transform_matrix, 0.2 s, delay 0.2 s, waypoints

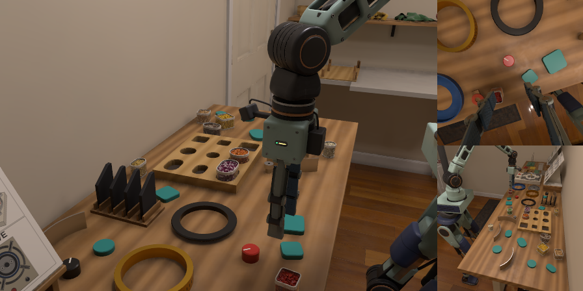R 418 369 125, 0 -1 -100, -19 -98 1, 63. Base. Camera 387 924 496, 23 -88 -41, -97 -26 0
matrix: 0.981 -0.192 0.003 0.418 -0.192 -0.981 -0.007 0.369 0.005 0.007 -1.000 0.125; gripper: 0.063
base: 0.000 0.000 0.000

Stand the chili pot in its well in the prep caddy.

matrix: 0.981 -0.193 0.003 0.400 -0.193 -0.981 0.000 0.414 0.003 -0.001 -1.000 0.109
